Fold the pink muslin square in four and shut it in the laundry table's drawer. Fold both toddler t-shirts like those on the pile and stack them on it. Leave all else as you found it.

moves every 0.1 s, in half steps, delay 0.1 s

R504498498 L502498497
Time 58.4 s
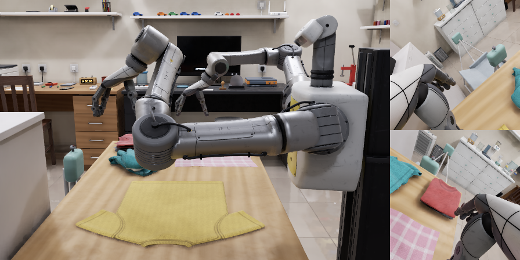C515 R495588652500600498401501516103t509490633i525612635m507613635r489613631e605531674 L445563529502600501599498485104t509510633i525388635m506387635r489387631e480566455

R504494498 L501496498
R501486498e495500504 L501486498e499490502
R501476498e494488505 L502476497e500478500
R504466498e496476505 L502464497e500468500
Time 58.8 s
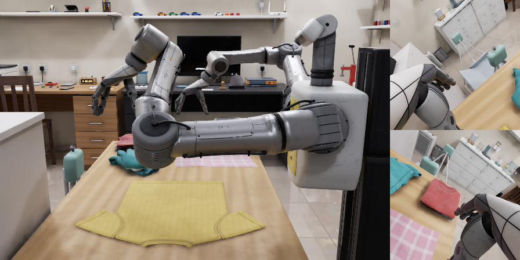C515 R495586652501600498401501516103t509490633i525612635m507613635r489613631e605530674 L445561529502600501599498485104t509510633i525388635m506387635r489387631e480565455

R504454498e498470503 L502456497e500460503
R504446498e498468503 L501448498e499454504
R503450500e496470505 L501452498e500456503
R503452500e496470505 L504454498e500458503
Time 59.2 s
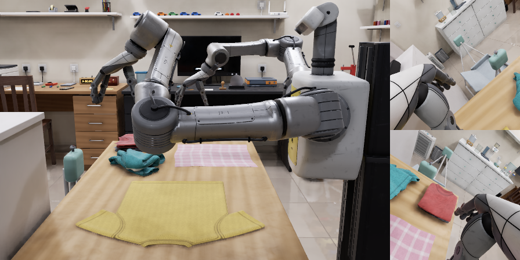C515 R495577652500600498401501516103t509490633i525612635m507613635r489613631e605521674 L445552529502600501599498485104t509510633i525388635m506387635r489387631e480557455

R504460498e496470505 L502458497e500462500
R502458497e496470505 L502458497e499462502
R502460497e494470505 L502460497e500462500
R503458500e496468505 L501458498e500460500
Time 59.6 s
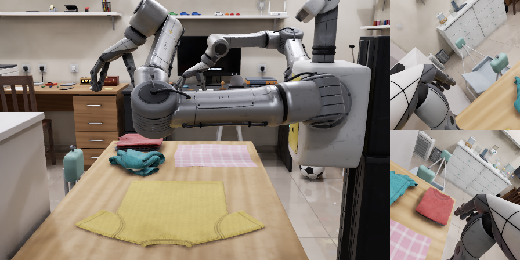C515 R495568652500600498401501516103t509490633i525612635m507613635r489613631e605513674 L445543529502600501599498485104t509510633i525388635m506387635r489387631e480548455

R503454500e496468505 L501456498e499458502
R504456498e496468505 L502458497e499460502
R502456497e496468505 L502458497e500460500
R502456497e495468504 L502456497e500458500
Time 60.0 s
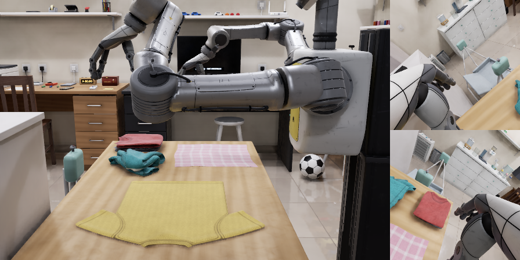C515 R495559652500600498401501516103t509490633i525612635m507613635r489613631e605504674 L445534529502600501599498485104t509510633i525388635m506387635r489387631e480539455

R504460498e496470505 L502458497e499462502
R504460498e496472505 L501460498e500464503
R501456498e496470505 L501458498e500460503
R503456500e495470506 L502456497e500458500
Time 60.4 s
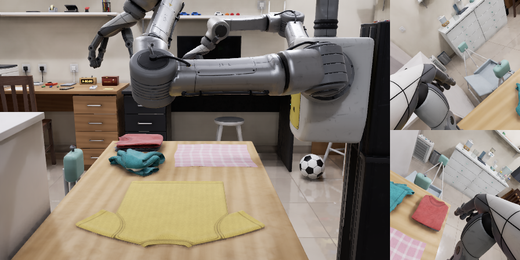C515 R495551651500600498401501516103t509490633i525612635m507613635r489613631e605495674 L445526529502600501599498485104t509510633i525388635m506387635r489387631e480530455

R504456498e496468505 L502456497e500460500
R504454495e496468505 L502456497e499460502
R506460499e496470505 L502460497e500462500
R503464500e495474506 L502468497e501466498
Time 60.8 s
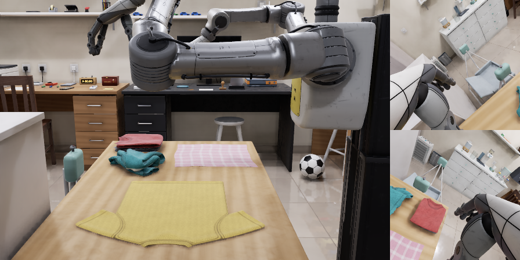C515 R495542651501600498401501516103t509490633i525612635m507613635r489613631e605486674 L445517529502600501599498485104t509510633i525388635m506387635r489387631e480521455

R504478498e495482506 L502478497e501478498
R504492498e495498506
hold
L501498498
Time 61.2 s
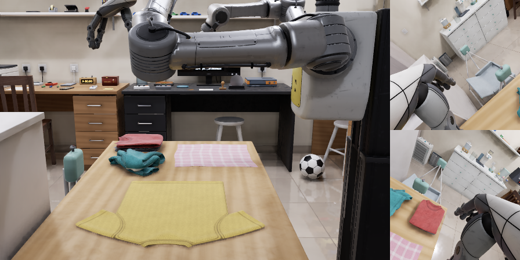C515 R495538652500600498401501516103t509490633i525612635m507613635r489613631e605480674 L445513529502600501599498485104t509510633i525388635m506387635r489387631e480516455

hold
hold
hold
B497496501
B493490502
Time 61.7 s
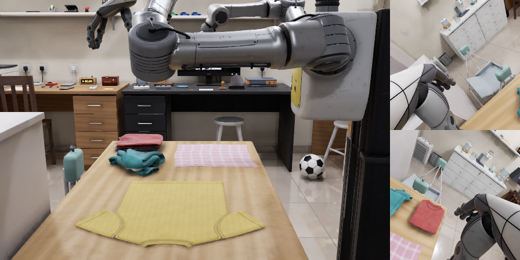C515 R495538652500600498401501516103t509490633i525612635m507613635r489613631e605481674 L445513529502600501599498485104t509510633i525388635m506387635r489387631e480516455

B488482503
B483475504
B478468506
B474462508
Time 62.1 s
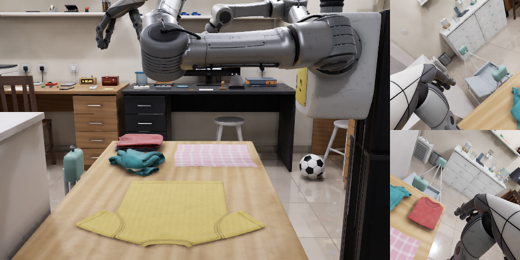C515 R501538658501600498401501515103t509490633i525612635m507613635r489613631e610480680 L452513535502600501599498486104t509510633i525388635m506387635r489387631e486516460

B470456509
B467452509
B464448510
B462444511
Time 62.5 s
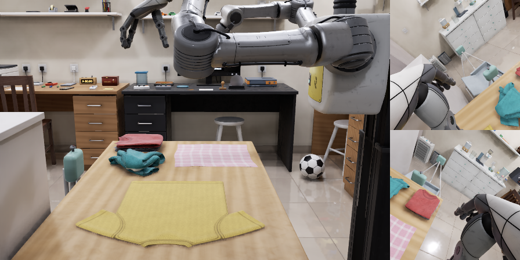C515 R513538672501600498401501512103t509490633i525612635m507613635r489613631e621480696 L468513548502600501599498489104t509510633i525388635m506387635r489387631e503516473

B461442511
B460440511
B460441511
B460442511
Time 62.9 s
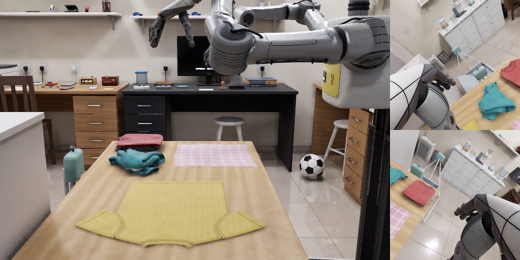C515 R529538691501600498400501509103t509490633i525612635m507613635r489613631e635480718 L487513565502600501600498492104t509510633i525388635m506387635r489387631e524516491

B461443510
B463446510
B466450510
B469455509
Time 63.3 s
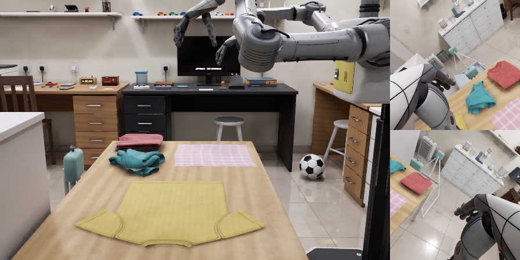C515 R543538710501600498400501506103t509490633i525612635m507613635r489613631e648481741 L506513583502600501600498495104t509510633i525388635m506387635r489387631e545516510

B473461507
B477466506
B482473505
B486480504
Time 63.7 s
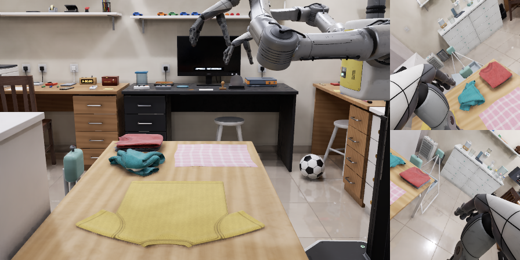C515 R552538723501600498400501504103t509490633i525612635m507613635r489613631e657481757 L518513595502600501600498497104t509510633i525388635m506387635r489387631e560516524

B491488502
B496495501
hold
hold
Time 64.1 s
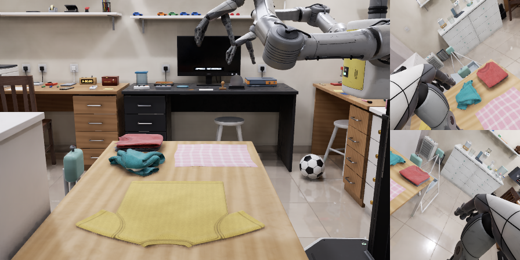C515 R555538726501600498400501503103t509490633i525612635m507613635r489613631e661481763 L521513598502600501600498498104t509510633i525388635m506387635r489387631e565516529

hold
hold
hold
hold
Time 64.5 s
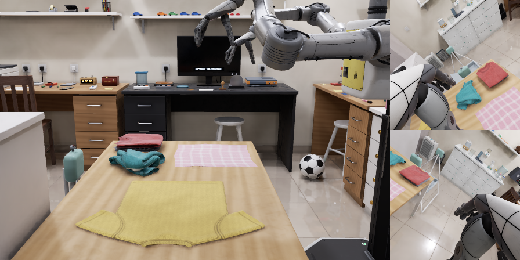C515 R555538726501600498400501503103t509490633i525612635m507613635r489613631e661480763 L521513598502600501600498498104t509510633i525388635m506387635r489387631e565516529

hold
hold
R502498497
R502498491494502501500
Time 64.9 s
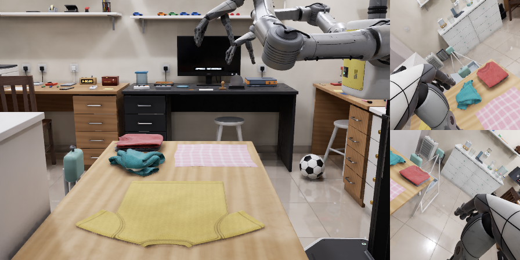C515 R555538726501600498400501503103t509490633i525612635m507613635r489613631e661481763 L521513598502600501600498498104t509510633i525388635m506387635r489387631e565516529

R499500482486506502500
R493500469476510502500
R487498455466514501500
R482496445454520500500
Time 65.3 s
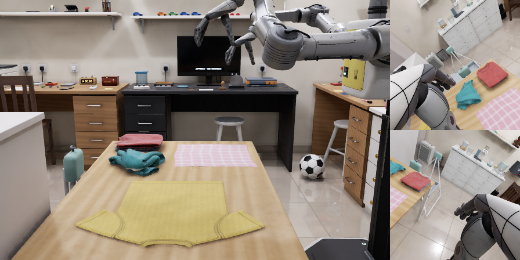C515 R553539721500599485400501509103t509490633i525612635m507613635r489613631e660482763 L521513598502600501600498498104t509510633i525388635m506387635r489387631e565516529

R478494434443524499500
R475486425434528497500
R471478419425532492500e469550511
R467470419416536488500e465552509
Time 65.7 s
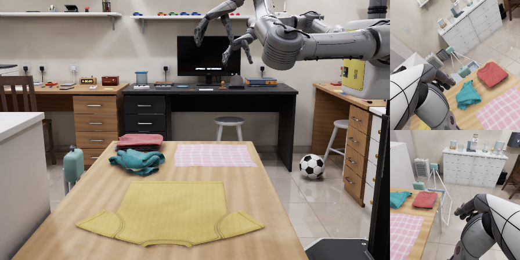C515 R548537705495584445404511525103t509490633i525612635m507613635r489613631e655491766 L521513598502600501600498498104t509510633i525388635m506387635r489387631e565516529

R460460421408540481500e461562508
R455454427401540474500e455570506
R452448435393542465500e455572503
R446446445386542457500e453574499
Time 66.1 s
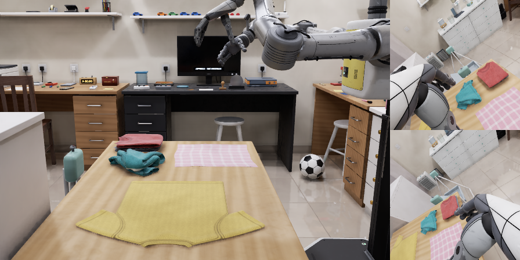C515 R539527688483532407418547531103t509490633i525612635m507613635r489613631e648502767 L521513598502600501600498498104t509510633i525388635m506387635r489387631e565516529

R442450457383540449500e447582494
R436458468380538439500e444584487
R430472479377534430500
R426486488375532423500
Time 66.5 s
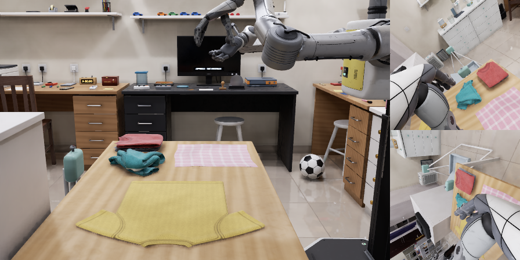C515 R525516678454465418452587489103t509490633i525612635m506613635r489613631e637518766 L521513598502600501600498498104t509510633i525388635m506387635r489387631e565516529

R421500494372530418500
R413510501371530415500
R408526501372532413500
R411546497375534413500
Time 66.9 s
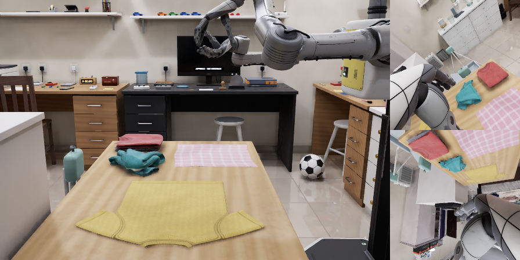C515 R506515678414455476492559420103t509490633i525612635m507613635r489613631e625533760 L521513598502600501600498498104t509510633i525388635m506387635r489387631e565516529

R420568486378532410500e430542450
R433586468383530409500
R450594451389530411500e432528444
R465602437399532411500e436524442
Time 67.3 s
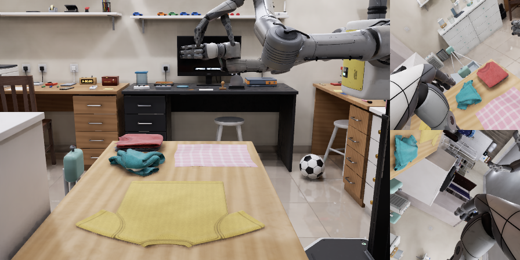C515 R488531676402518513484480403103t509490633i525612635m506613635r489613631e611542750 L521513598502600501600498498104t509510633i525388635m506387635r489387631e565516529

R478598434410536414500e434510441 L504498498
R487588442424544418500e436494445
R497576455444548426500e441480452
R510566462456548433500e444474454
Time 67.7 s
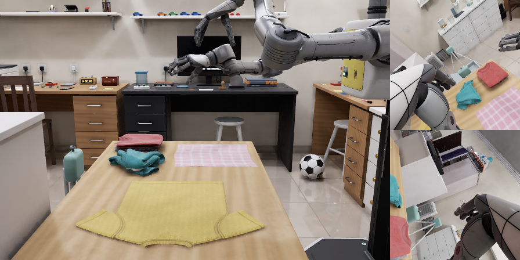C515 R483553664436577506437452439103t509490633i525612635m506613635r489613631e598545738 L521513598502600501600498498104t509510633i525388635m506387635r489387631e565516529

R520556468468548440500e451470459
R527546472476544446500e457472461
R530536475483540454500e461474462
R530530478488536463500e466476466
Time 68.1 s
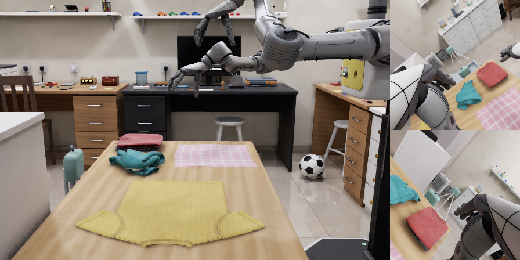C515 R488567659475597500406476475103t509490633i525612635m507613635r489613631e588539730 L521513598502600501600498498104t509510633i525388635m506387635r489387631e565516529

R528522481493532469500e472478471
R525516487497526475500e477482474
R522510492499520482500e482488478
R515504494500514487500e486494482
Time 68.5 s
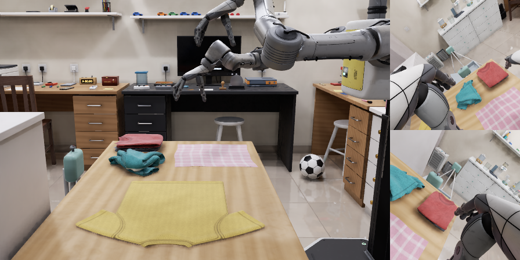C515 R494573656496600498400496497103t509490633i525612635m507613635r489613631e583535725 L521513598502600501600498498104t509510633i525388635m506387635r489387631e565516529

R508502496501508493500e491494488
Re495496494
R503498500
hold
